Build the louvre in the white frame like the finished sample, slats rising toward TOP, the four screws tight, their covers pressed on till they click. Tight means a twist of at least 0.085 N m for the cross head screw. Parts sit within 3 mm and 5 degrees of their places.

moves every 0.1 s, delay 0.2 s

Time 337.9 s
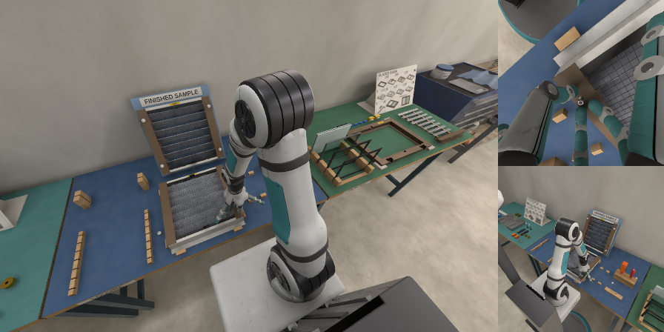C550 R485690356501600500460500592022t500481647i610464632m511516647r489516646l388464630e509536317

R501497500
R501497499
R501497499
hold
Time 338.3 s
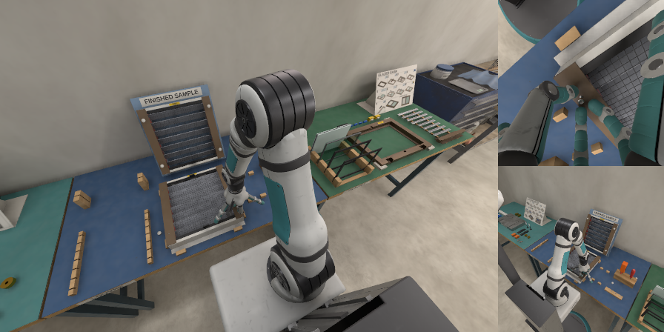C550 R486690356501600500460501592022t500481647i612463629m511516647r489515646l389464631e509536316

hold
hold
R502495500t500499499m501501500r499501500
R503490500
R507486502
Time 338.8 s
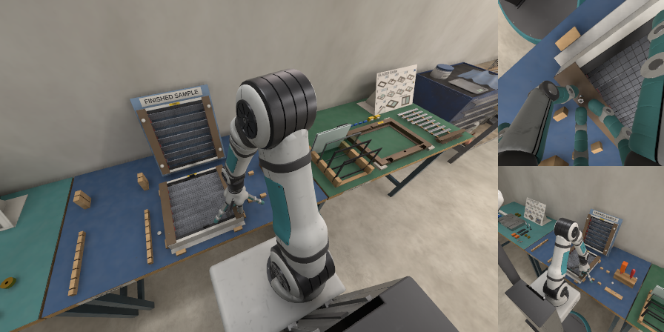C550 R486689356501600500460500592022t500481647i612463629m511516647r489515646l389464631e509536316

R512485506500500501500
R521487511
R529491516
R535495519
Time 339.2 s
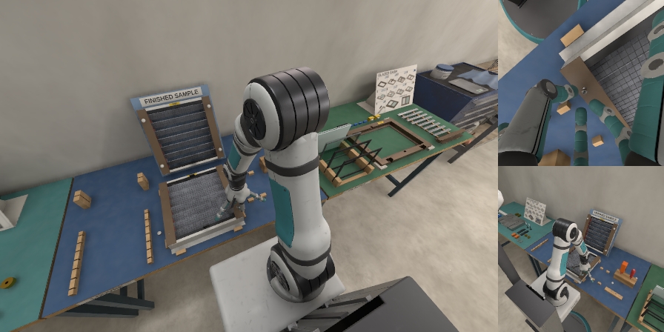C550 R488684357500600500460500592024t500480646i612463629m512516647r488516646l389464631e513534312

R537497521
R541499522
R544501523
R546503524
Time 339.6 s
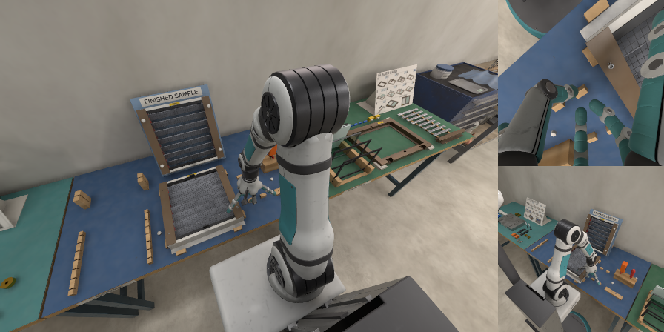C550 R501682365499600500460500592025t500480646i612463629m512517647r488516646l389464631e519533313

R547505524
R546507523
R545508523
R544507523
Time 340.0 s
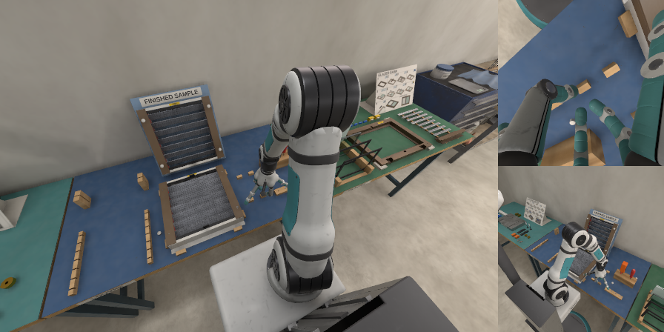C550 R520683375499600499460500592025t500480646i612463629m512517647r488516646l389464631e526535320

R542507523
R535510519
R526514514
R516516508
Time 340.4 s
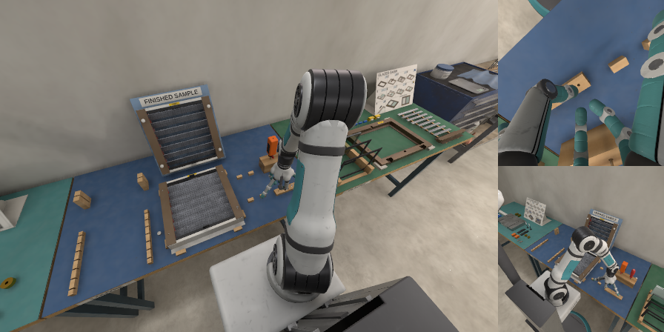C550 R539686385499600499460500592025t500480646i612463629m512517647r488516646l389464631e534540328

R509516503
R504515500
R502513499
R500510499
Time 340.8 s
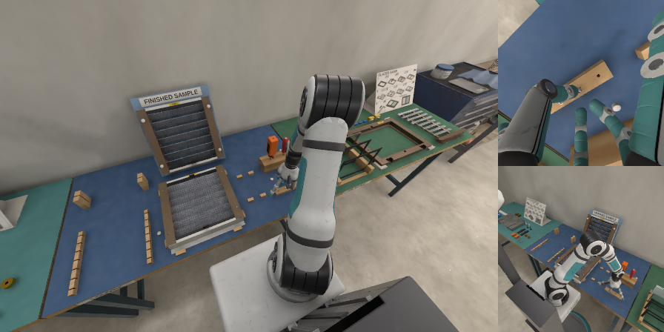C550 R547693390500600499460500592025t500480646i612463629m512517647r488516646l389464631e538545335

R500506499
R500502499
hold
hold
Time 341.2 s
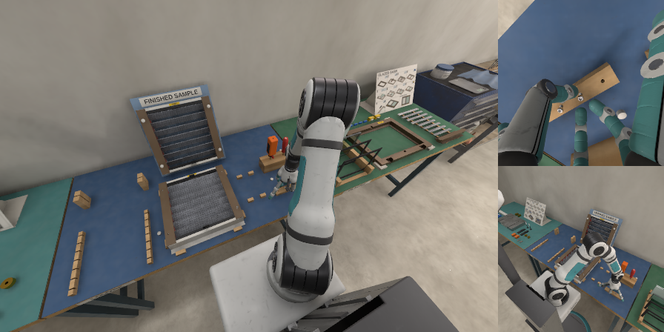C550 R547698390500600500460500592025t500480646i612463629m512517647r488516646l389464631e539548338

hold
hold
hold
R499500499
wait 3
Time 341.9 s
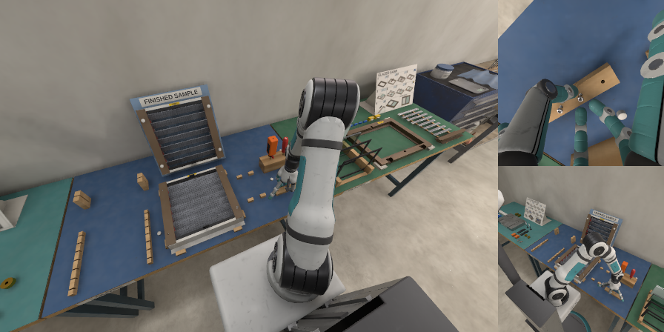C550 R547698390500600500460500592025t500480646i612463629m512517647r488516646l389464631e539548338

R500501497t500503500m498497500r502497500
R500503496t500501499m498498499r501499499l499499499
Rt500505498i497501503m496495498r503496498l501500500
Rt500501501i501500500m499499500r501499500l498499498
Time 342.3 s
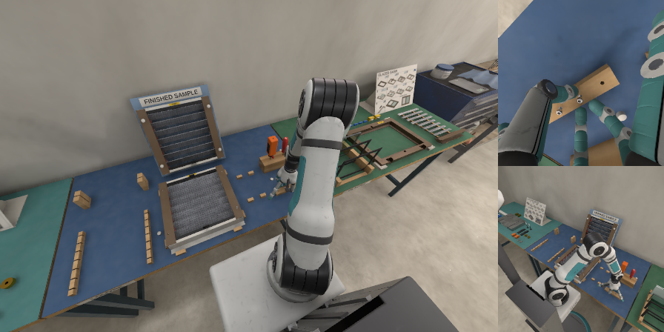C550 R547699389500600500460500592022t500481646i612463629m511516647r489516647l389464631e539548338

Rt500501500i499500500m499498499r501499500l499500499
Rt500504498i498501501m497496498r502497498l502501502
Rt500501501i501500499m499499501r500499501l499500499
R501500499t500502501m498498501r501498501
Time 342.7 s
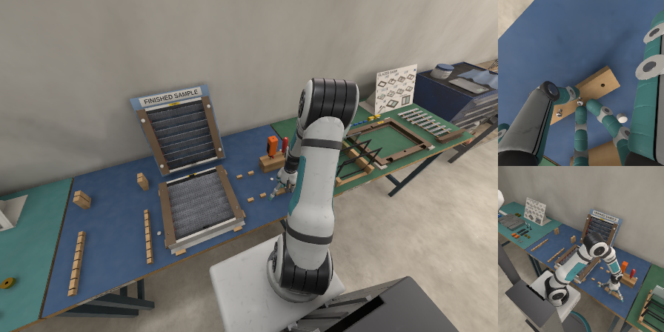C550 R547699389500600500460500592017t500483646i611464631m509513646r490514646l388464630e539548339

R501501500t500501502m499498502l498499498
Rt500504500m498496500r502497500
R500500499t500505500m497496500r503496500
Rt500505500m497496500
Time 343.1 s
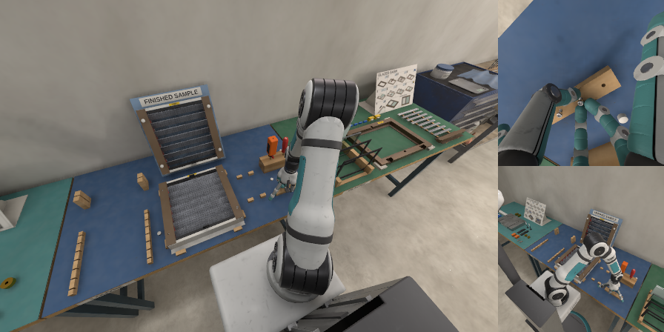C550 R547700389500600500460500592012t500486646i610464632m508510647r491512646l387463629e539549339

Rt500505500m497496500r503496500
Rt500502499m499499499r501499499
Rt500505497i500500499m497497497r503496497l504501503
Rt500505496i497501503m497496496r504495496l506502505
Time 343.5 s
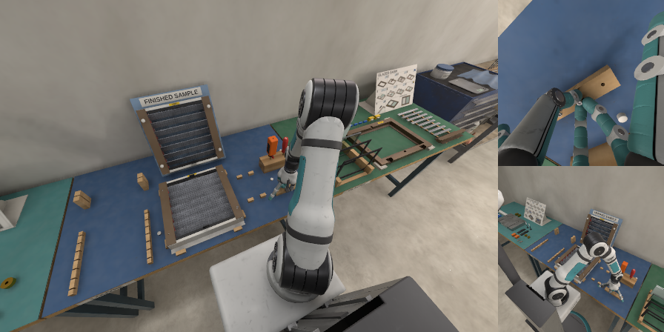C550 R547699389500600500460500592006t500489648i611464631m506507648r493510648l387463629e539549339

R500499499t500507496i495502504m496495497l506502505
R500497499i495501504m497496498r504494497l506502505
R500494499t500505498i496501503m498497499r503495498l506502505
R501491499t500504498i496501503m499499499l506502505
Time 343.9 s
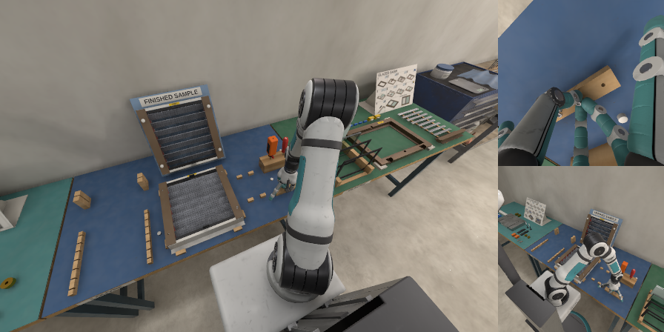C550 R547699389500600500460500592004t500490646i606466635m505506646r493510647l393465634e539549339

R501489499t500502499i498501501m499499499r502495497l506502504
R500487499r501498498l503501502
R496485499r502499499
R493482499t500499501i511496491m500501501r501501501l487496490
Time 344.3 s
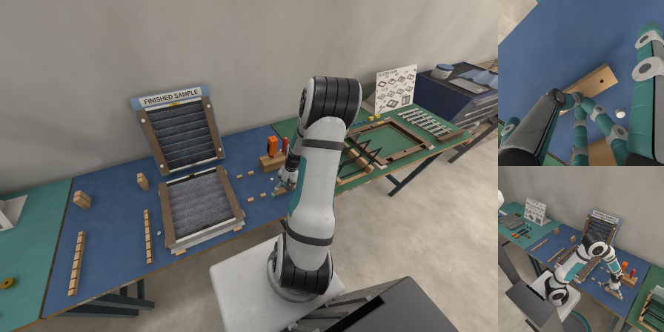C550 R547696389500600500460500592000t500493645i602467638m504505645r494507646l400467639e539547337

R487479500t500503501m498498504r503498501
R480477499m497498503r503497502
R471479499t500504500i503499497r504495502
R464483498t500504498m495494497r503496497l499500499
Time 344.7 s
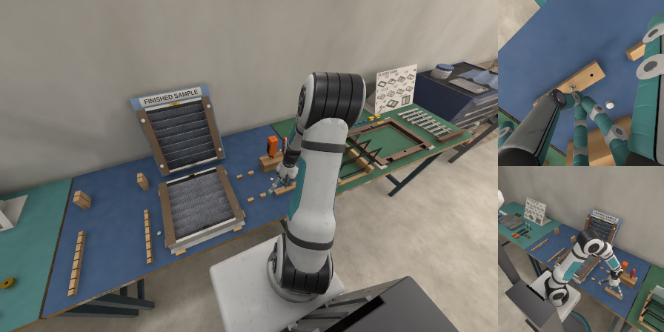C550 R543688389500600500460500592000t500493647i611464631m505506650r494507647l390464632e536543332

R458488498t500507496i497501503m493492496r505494494l503501502
R454490497i494502505l505502505
R452491499t500507496l506502505
R453492502i494502505r506495496l506502505
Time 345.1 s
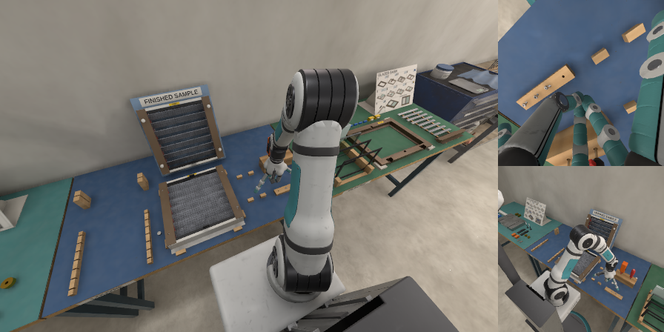C550 R526681389500600500460500592000t500494647i611464630m505505650r494505648l390464631e529539326

R454495507i494502505r506495496l506502505
R455497511i494502505l506502505
R455499517i494502504l506502504
R455499521i497501502l503501502
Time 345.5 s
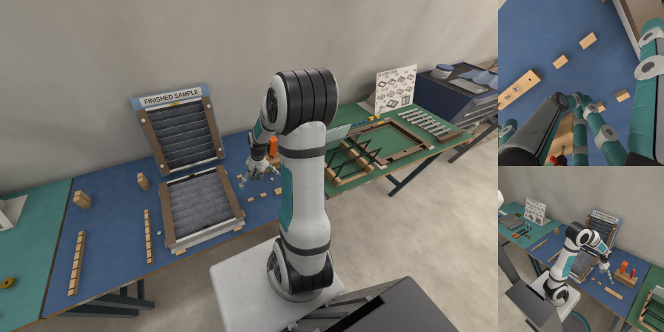C550 R506679391501600500460500592000t500494647i604466637m504504650r494505648l396466637e521539325

R455499521l501500500
R454500520i497501502l502500501
R454501519l503501502
R456501519l504501502
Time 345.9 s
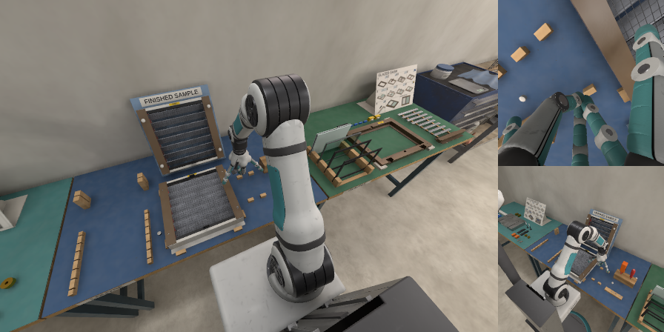C550 R486679399501600500460501592000t500494647i600467640m504504650r494505648l400468640e512544330

R461502518
R467504516l502501501
R477505511l503501501
R487503507l502501501
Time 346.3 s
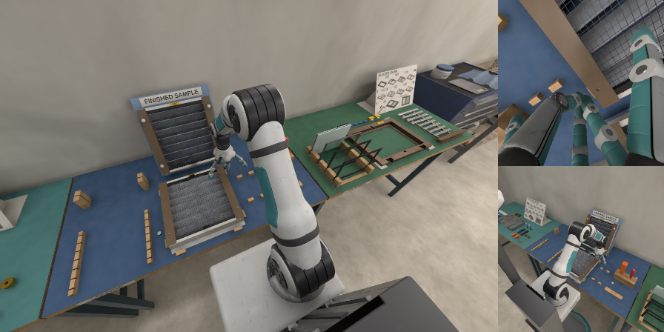C550 R468680407501600499460501592000t500494647i597468642m504504650r494505648l404469642e503551336

R496501503
hold
hold
hold
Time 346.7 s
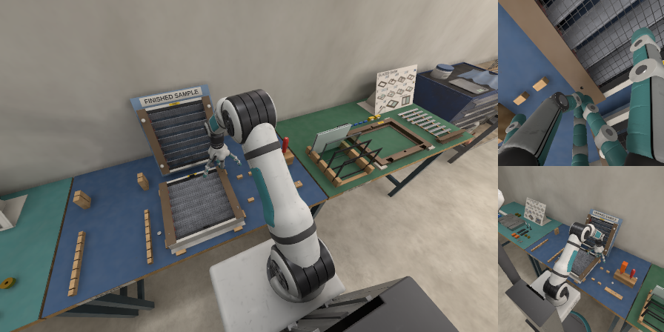C550 R462681410500600500460500592000t500494647i597468642m504504650r494505648l406470643e500556339

hold
hold
hold
R502499500
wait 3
R512498495t500505497i501500499m495495497r505496497l498499499
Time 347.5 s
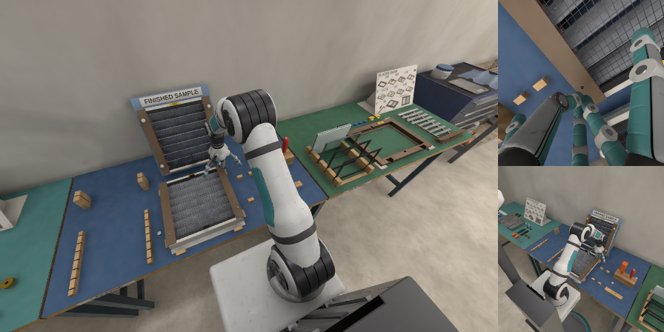C550 R463682410500600500460500592000t500494647i597468642m504504650r494505648l406470643e500556339

R524498489t500497499i507498495m500501499r501502498l491497495
R536496483t500486501i514496489m505509499r494511500l487496492
R545495479t500489500i515495488m507511497r494511499l487496491
R549494477t500490500m507512497l489497491
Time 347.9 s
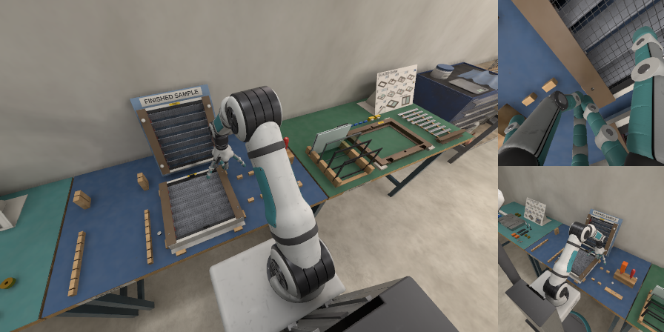C550 R469681407500600500460500592000t500492647i600468640m505504650r494506647l402468640e502553338

R549495477m507510498l492497493
R549496477m503505499r499502500
R549497476
R549496478
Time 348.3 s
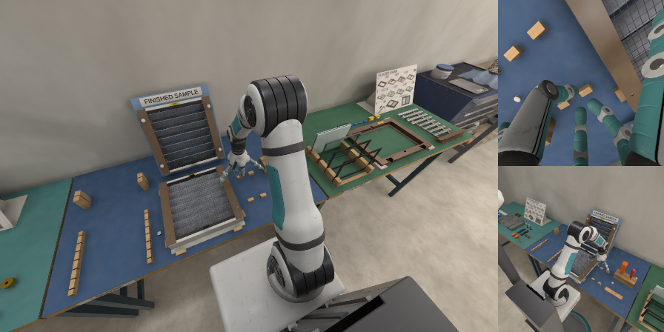C550 R489679398499600500460500592023t500480647i612463629m511515647r488516647l389464630e512544331

R549497480
R550500485
R550502490
R551504494
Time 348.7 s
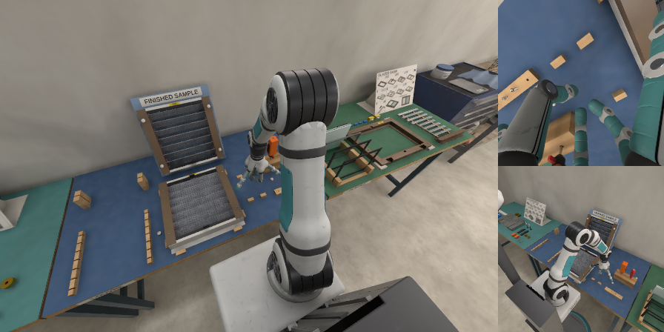C550 R510678389499600500460500592024t500480647i613463629m511516646r488516647l387463629e521538325

R551506496
R549508498
R545510499
R537512501
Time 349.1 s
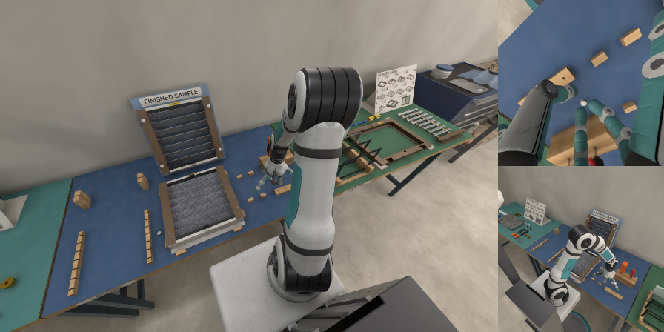C550 R531681387499600500460500592024t500480647i613463629m511516646r488516647l387463629e530538324

R529514503
R520512503
R513510502
R506505501
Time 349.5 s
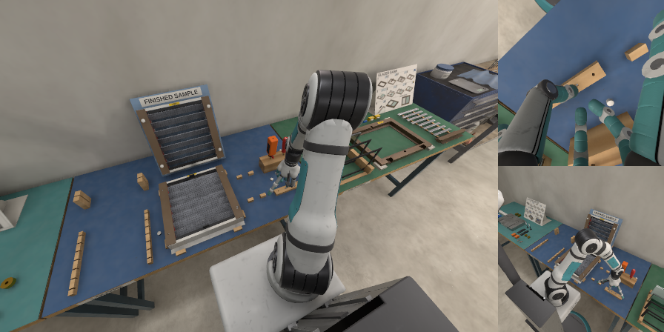C550 R546687388499600500460500592024t500480647i613463629m511516646r488516647l387463629e537541329

hold
hold
hold
hold
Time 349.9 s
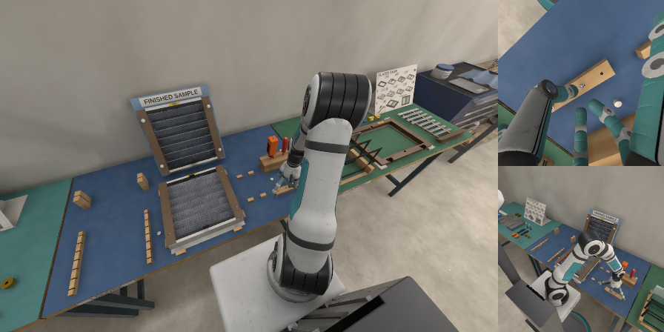C550 R548689389500600500460500592024t500480647i613463629m511516646r488516647l387463629e538543331

hold
R499499499
hold
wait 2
R500504499
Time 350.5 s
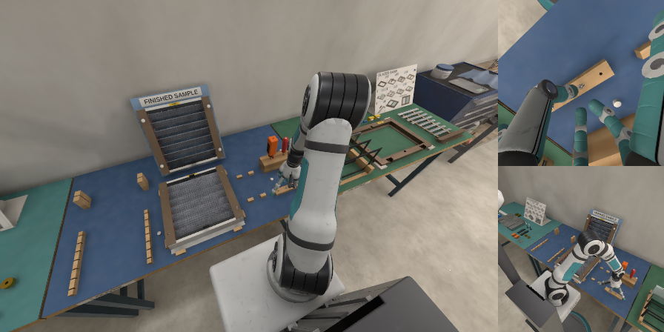C550 R548689389500600500460500592024t500480647i613463629m511516646r488516647l387463629e538542331

R499509499
R499514499
R500515498
R500514498
R501511499
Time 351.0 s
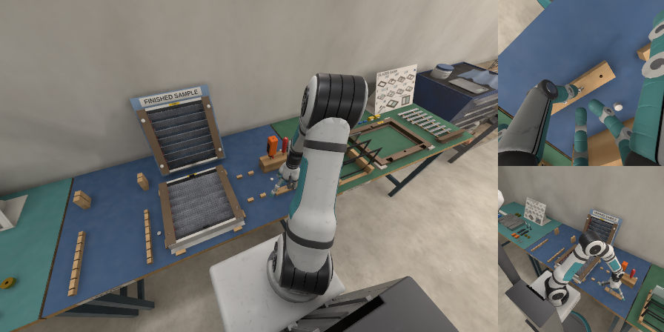C550 R548692389500600500460500592024t500480647i613463629m511516646r488516647l387463629e539544334

R501508499
R501504499
R500501499
hold
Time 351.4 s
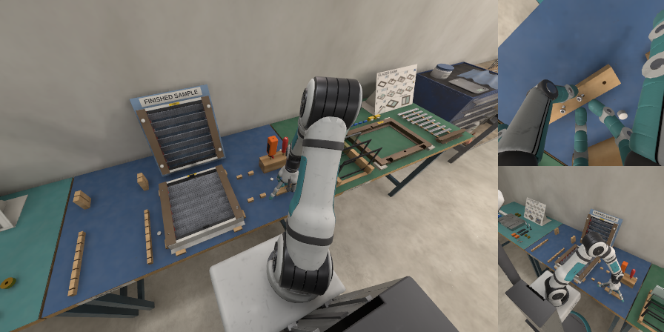C550 R548698388500600500460500592024t500480647i613463629m511516646r488516647l387463629e539547337

hold
hold
R501502499
R501504498
R501503498
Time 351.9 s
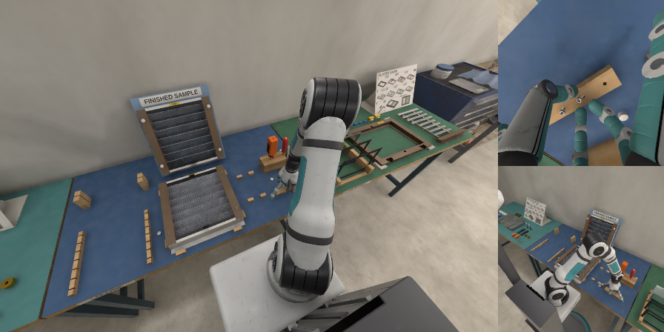C550 R548698388500600500460500592024t500480647i613463629m511516646r488516647l387463629e539548338

hold
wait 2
Rt500502500m499499500r501499500
Rt500506500m498497500r503496500
hold
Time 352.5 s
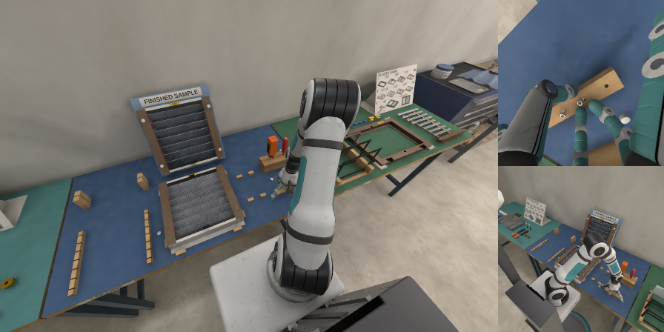C550 R548699388500600500460500592024t500480647i613463629m511516646r488516647l387463629e540548338

Rt500505500m497496500r503496500
Rt500502499i499500501m499499500r501498499
Rt500503498i497501503m499498499r501498499l502501502
Rt500500499i500501500m499499500r501499500l500501500
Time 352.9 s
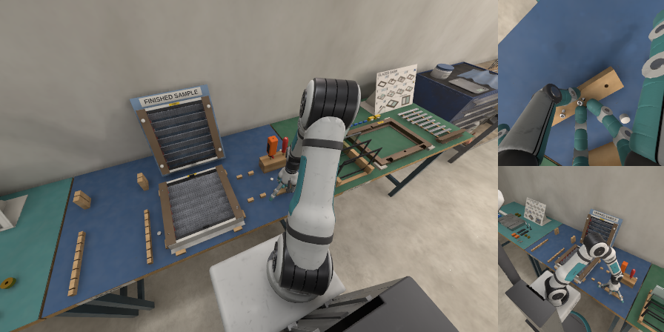C550 R548699388500600500460500592015t500486647i613463629m510513646r491513647l387463629e540548338

Rt500500501i501500499
Rt500499501l499500499
hold
hold
hold
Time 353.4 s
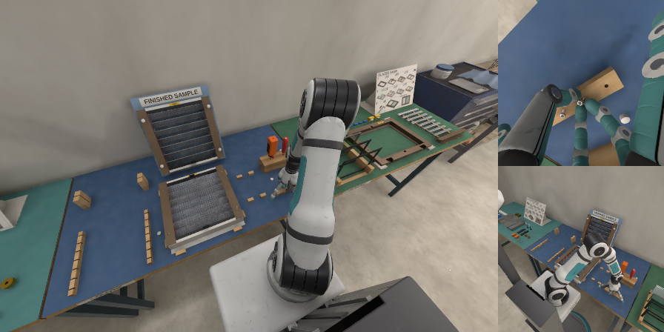C550 R548699388500600500460500592012t500487647i612464629m508512646r492511647l388464630e540548338

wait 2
Rt500502500m499498500r502498500
Rt500502499i498500502m499499499r501498499l502500502
Rt500502499i496501504m499498499r501498499l504501504
Rt500502499i495502505r501498499
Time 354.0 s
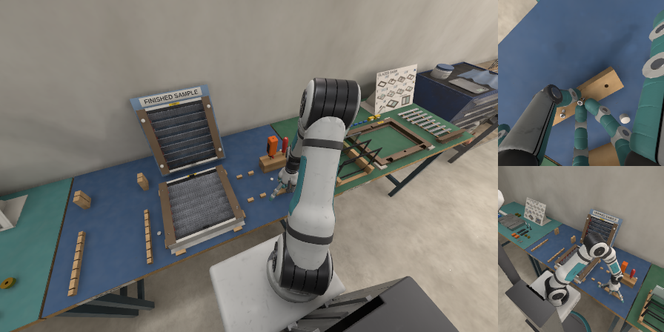C550 R548699388500600500460500592011t500487646i613464629m508511646r492511647l387464629e540548338

Ri496501503
Ri499501501m499499500
hold
Ri498501502
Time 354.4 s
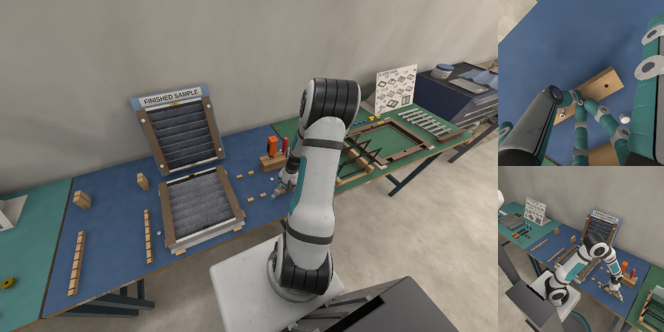C550 R548699388500600500460500592008t500489646i608465634m507510646r492510647l391465633e540548338

Ri498500502
Ri498500501
Ri501499499
hold
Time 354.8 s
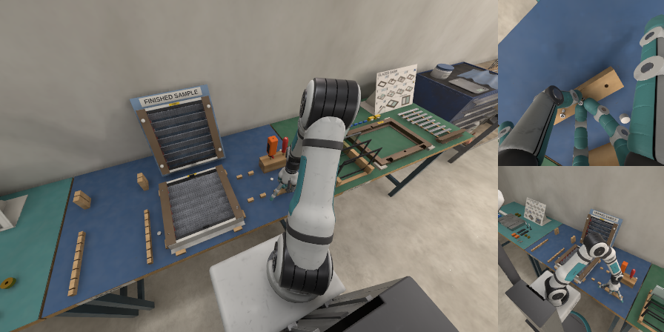C550 R548699388500600500460500592008t500489646i607465634m507510646r492510647l391465633e540548338

hold
R500499500
R499499501
R497499502
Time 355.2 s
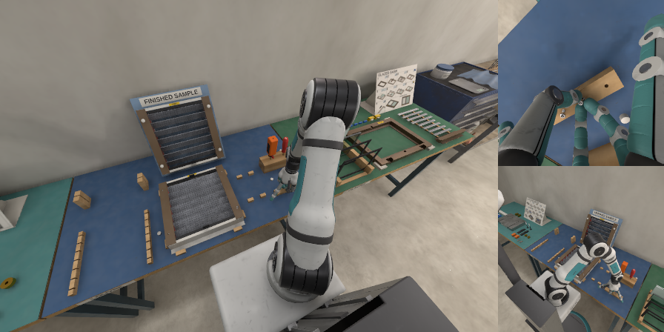C550 R548699388500600500460500592008t500489646i608465634m507510646r492510647l391465633e540548338

hold
R499499500
hold
hold
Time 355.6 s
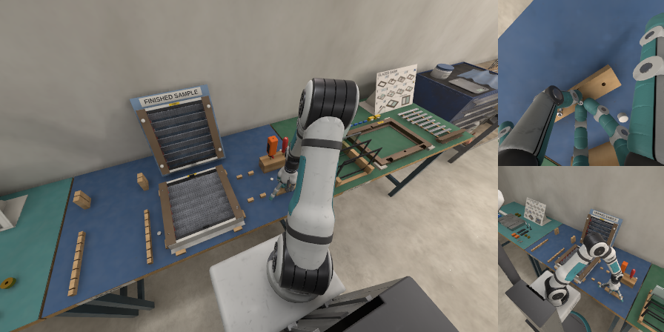C550 R547699389500600500460500592008t500489646i608465633m507509646r492510647l391465633e539549339

R499500499
hold
hold
hold
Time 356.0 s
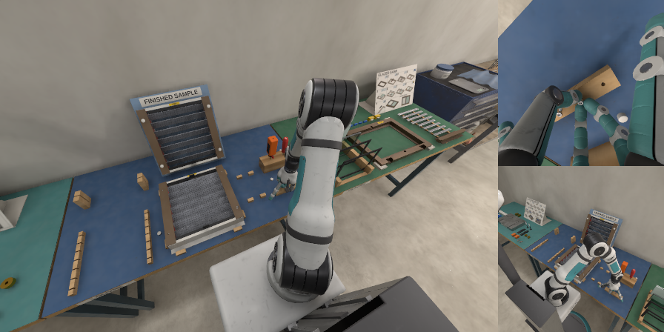C550 R547700389500600500460500592008t500489646i608465633m507509646r493510647l391465633e539549339

R500495499
R500492499
R500494499
hold
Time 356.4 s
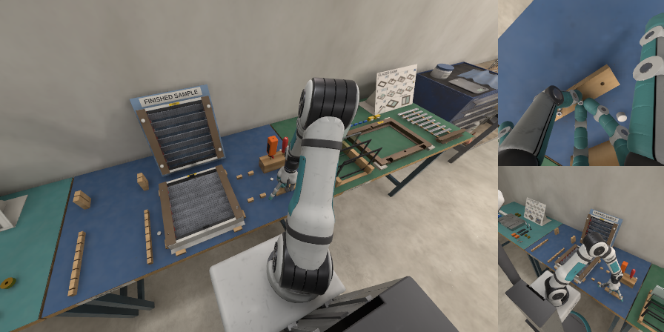C550 R547698389500600500460500592008t500489646i608465633m507509646r493510647l391465633e539548338

hold
R500496499
R500492499
R498487499
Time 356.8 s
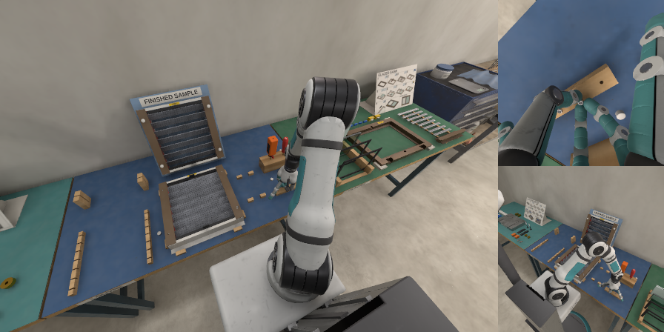C550 R547698389500600500460500592008t500489646i608465633m507509646r493510647l391465633e539548337

R494484499r502499499
R485482500
R478481500
R471481502r501498499
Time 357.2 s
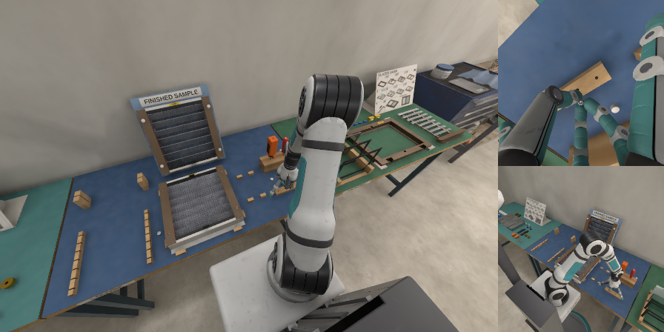C550 R545692389500600500460500592008t500489646i608464633m507509646r493510647l391465633e537545334

R467483505
R462486508
R457490509
R453493511
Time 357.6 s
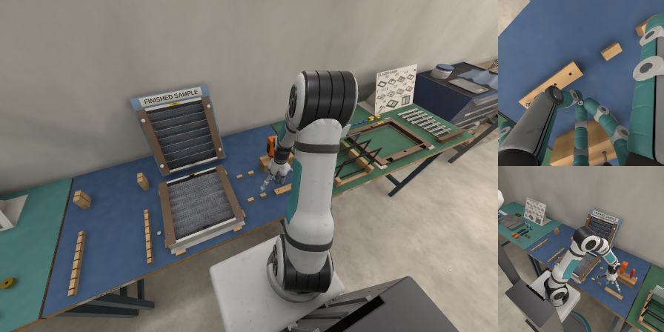C550 R532685391500600500460500592007t500489646i608464633m507509646r493510646l391465633e531541330

R451496513
R451497513
R451497513
R451497513
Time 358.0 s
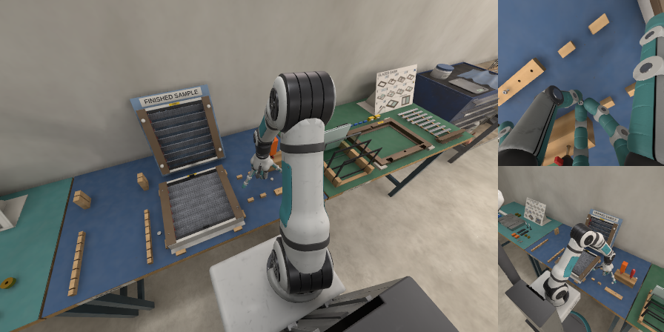C550 R511682396501600500460501592007t500489646i608464633m507509646r493510646l391465633e523542330

R450497513
R450495513
R451495513
R455497513
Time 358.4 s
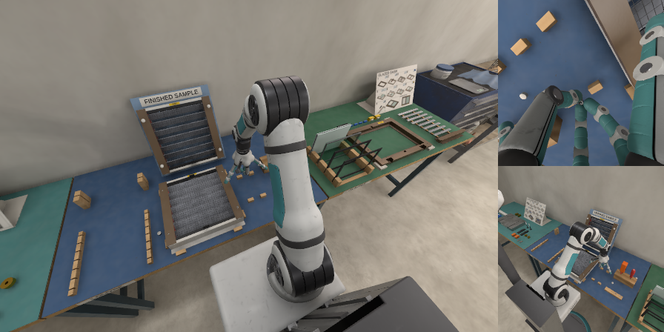C550 R490681402501600500460501592007t500489646i608464633m507509646r493510646l391465633e513546334

R461498512
R468499511
R473500510
R480501507
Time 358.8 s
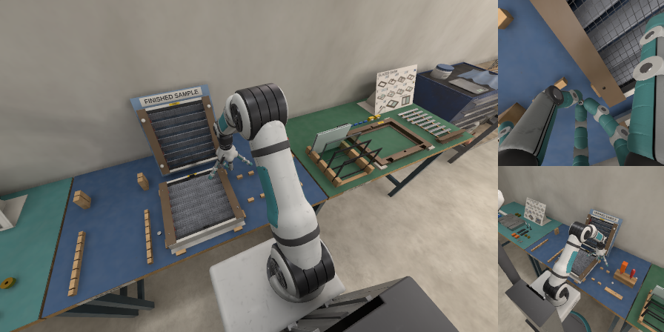C550 R471680408501600500460501592007t500489646i608464633m507509646r493510646l391465633e505551337

R486501505
R494501502
hold
hold
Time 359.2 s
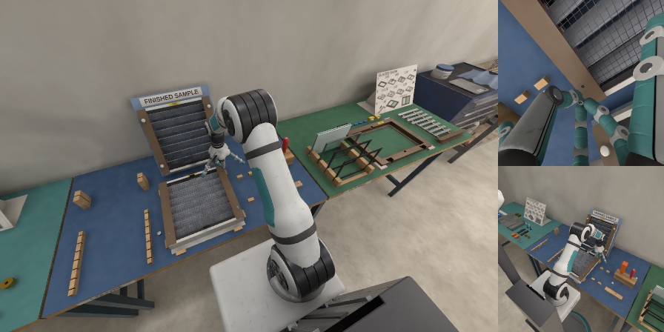C550 R463681411500600500460500592007t500489646i608464633m507509646r493510646l391465633e500555339

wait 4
R502498500
hold
R502499500
Rr500499500
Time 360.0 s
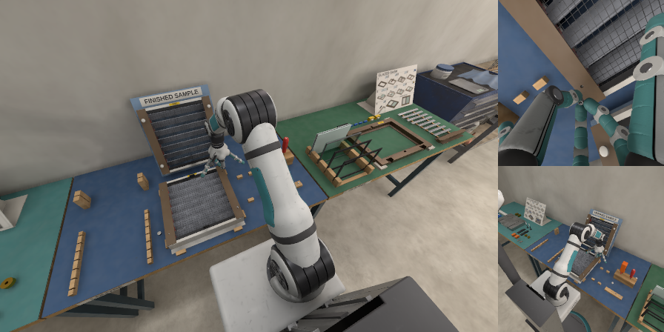C550 R463681411500600500460500592007t500489646i608464633m507509646r493510646l391465633e500556339

hold
R501500499
R500503499r501498499
R499506499
